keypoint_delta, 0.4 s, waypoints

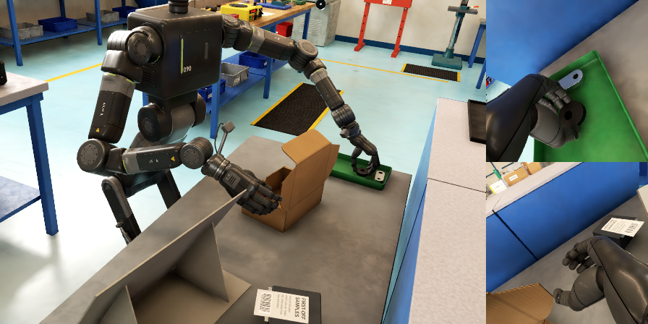R 122 591 973, 81 51 31, 35 0 -93, 42, tips 15 18 124, 21 75 125, 4 75 125, -13 75 122, -28 78 109. L 512 756 1462, 2 100 -1, -95 2 30, 38, tips 15 -22 124, 21 -74 125, 3 -74 125, -12 -69 122, -28 -71 109. Base. Camera 776, 4 46 89, 100 -8 0

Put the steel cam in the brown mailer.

R500500500499500504502500496t500500500i500501500m500500500r500500500l500500500 L500476500515500495486500504t503471491i500520495m501512497r500502500l500502500 B500500500
